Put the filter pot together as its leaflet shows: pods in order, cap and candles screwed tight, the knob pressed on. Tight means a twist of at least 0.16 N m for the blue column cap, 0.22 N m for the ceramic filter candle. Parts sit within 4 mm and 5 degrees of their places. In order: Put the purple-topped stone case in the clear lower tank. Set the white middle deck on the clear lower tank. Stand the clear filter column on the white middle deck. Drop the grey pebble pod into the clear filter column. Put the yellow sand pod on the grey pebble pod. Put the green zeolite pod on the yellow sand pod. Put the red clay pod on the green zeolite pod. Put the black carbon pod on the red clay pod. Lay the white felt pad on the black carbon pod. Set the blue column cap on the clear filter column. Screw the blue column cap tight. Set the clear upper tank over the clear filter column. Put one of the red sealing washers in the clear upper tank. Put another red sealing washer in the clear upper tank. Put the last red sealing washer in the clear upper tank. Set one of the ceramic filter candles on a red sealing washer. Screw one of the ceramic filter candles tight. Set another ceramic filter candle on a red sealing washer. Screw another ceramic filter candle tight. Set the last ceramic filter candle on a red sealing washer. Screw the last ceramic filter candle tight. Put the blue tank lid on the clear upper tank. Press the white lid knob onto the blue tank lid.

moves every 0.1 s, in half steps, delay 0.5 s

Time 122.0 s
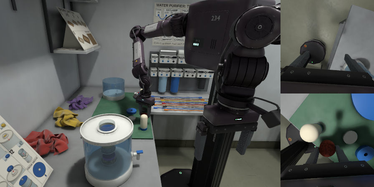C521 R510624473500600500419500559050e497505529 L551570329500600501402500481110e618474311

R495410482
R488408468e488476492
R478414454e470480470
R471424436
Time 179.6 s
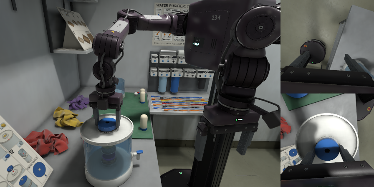C521 R470585381500600500599500485071e484490450 L551570329500600501402500481110e618474311

R502478511e497484505
R504456527e491460523
R508454556e482458551
R510462584e478460575
R509474600500500500500e481460589
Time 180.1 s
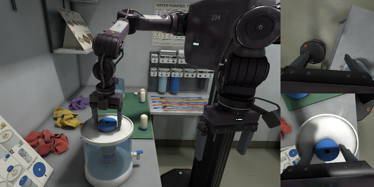C521 R471585382501600500599499485082e484490450 L551570329500600501402500481110e618474311

R510488610e486476592
R511496612e490490600
R508500612e497496600
R506502613
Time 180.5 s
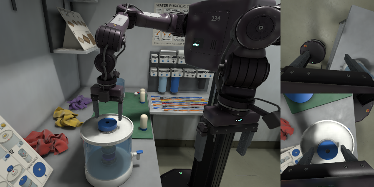C521 R472577390500600500599500485082e481481462 L551570329500600501402500481110e618474311

R504502612
R504506612
R502508610500498500500
R500508611
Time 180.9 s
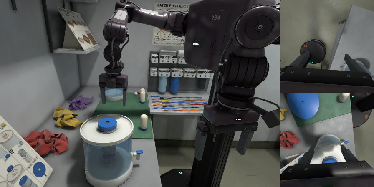C521 R474575413500600500599500485082e479477485 L551570329500600501402500481110e618475311

R500508611
R500510611
R498510610
R498510610
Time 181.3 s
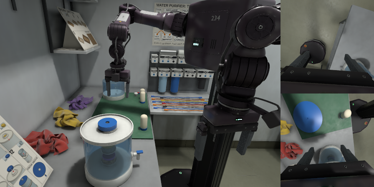C521 R474576438500600500599500485082e484479509 L551570329500600501402500481110e618475311

R496510609
R498510610
R498510610
R496512609500498500500e572520544
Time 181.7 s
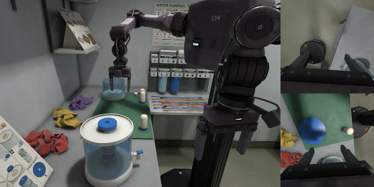C521 R474578462500600500599500486082e497485531 L551570329500600501402500481110e618475311

R496512609e565506532
R496510609e557490527
R496510609502500501500e549480521
R496510609e540480515
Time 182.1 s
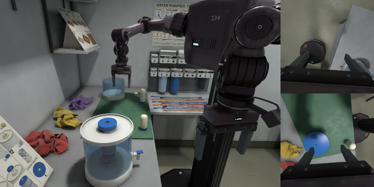C521 R473580486500600499599500486082e515493547 L551570329500600501402500481110e618474311

R495508608502500501460
R495510608502500501460
R495512608500500500460
R496512609
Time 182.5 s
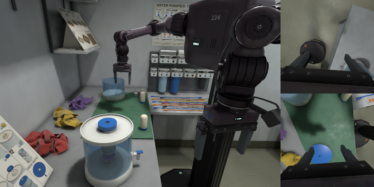C521 R472583511501600499599499487082e530492553 L551570329500600501402500481110e618474311

R495512608502500501467e503500502
R495514608e494502501
R494516605e482500498
R497520597e473500494
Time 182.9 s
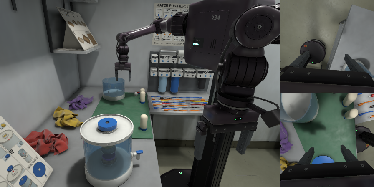C521 R471586535501600500599499487074e536489555 L551570329500600501402500481110e618474311

R496524587e467504492
R499526562
R501524534
R501514513
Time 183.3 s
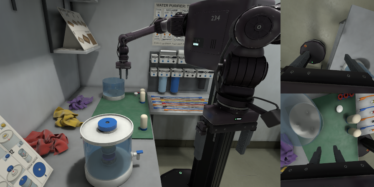C521 R469589559501600500599499487034e535489554 L551570329500600501402500481110e618474311

hold
R504498501
hold
hold
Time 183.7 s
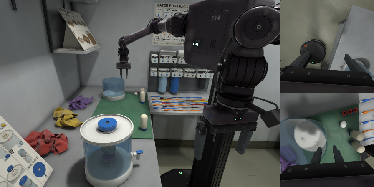C521 R468595576501600500599499487034e529490553 L551570329500600501402500481110e618475311

hold
R502498497
R503498495
hold
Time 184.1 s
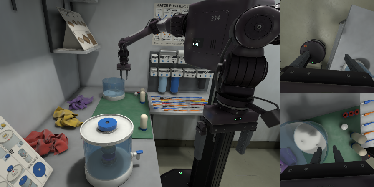C521 R468596577501600500599499487034e528490552 L551570329500600501402500481110e618475311

hold
hold
R504520498
R504542498
R503546499
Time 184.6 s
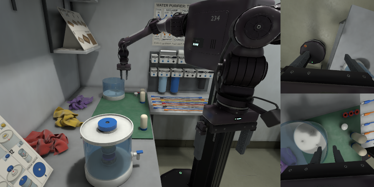C521 R468596577501600500599499487034e529490553 L551570329500600501402500481110e618475311

R504538498
R504520498
hold
R504496501499500502500
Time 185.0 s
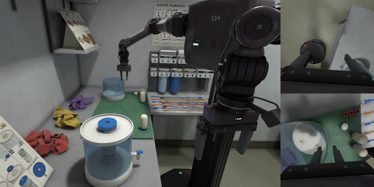C521 R468601576501600500599499487034e526491552 L551570329500600501402500481110e618475311

R503498499499500502466
hold
R501498498
hold
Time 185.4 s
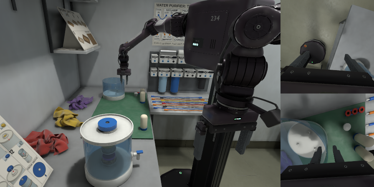C521 R468607576501600500599499487034e523492551 L551570329500600501402500481110e618475311

hold
hold
hold
hold
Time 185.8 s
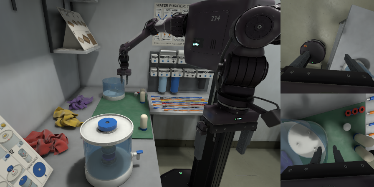C521 R468607576500600500599500487031e524492551 L551570329500600501402500481110e618475311

R503494499
R503476499
R503456499
R501448498
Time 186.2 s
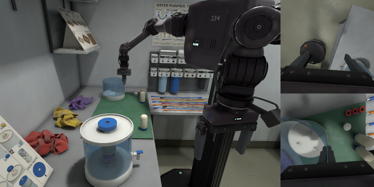C521 R468607576500600500599500488003e524492551 L551570329500600501402500481110e618475311

R503452499
R503470499
hold
hold
hold
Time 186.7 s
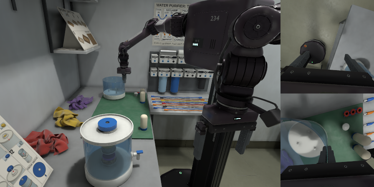C521 R468601576501600500599499487003e527490552 L551570330500600501402500481110e618475311

R501488484
R500480464e520504509
R500480440501498506500
R501484416
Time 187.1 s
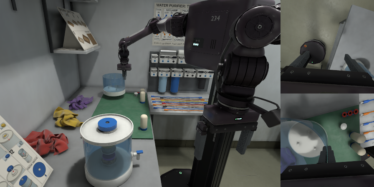C521 R469597576501600500599499487003e528490552 L551570329500600501402500481110e618475311

R500486401
R498488392499496502500
R499488391
R501486392499496502500e489508498
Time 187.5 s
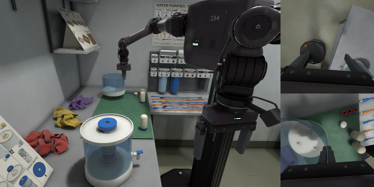C521 R468595571501600500599499487003e532490554 L551570329500600501402500481110e618474311

R503484393498494503500e484510499
R504482391498494503500e475506495
R505478392499496502500e468504490
R504474394499494502500e463504487
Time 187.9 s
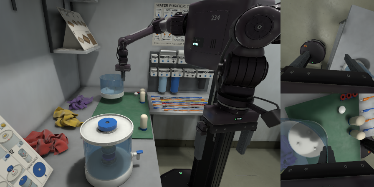C521 R468593549501600501599499489003e533489554 L551570329500600501402500481110e618474311

R504470394498494503500e460504485
R506468395499494504500
R512464397501494503500
R512460397499494502500
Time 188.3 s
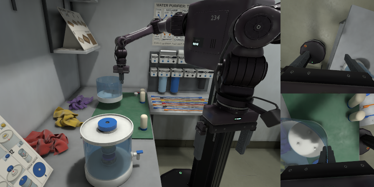C521 R468590525501600501600499492003e528491552 L551570329500600501402500481110e618474311

R511458399498494503500
R513456400498494503500
R514452401499494502500
R516452402499494502500e435482443 Le496500499
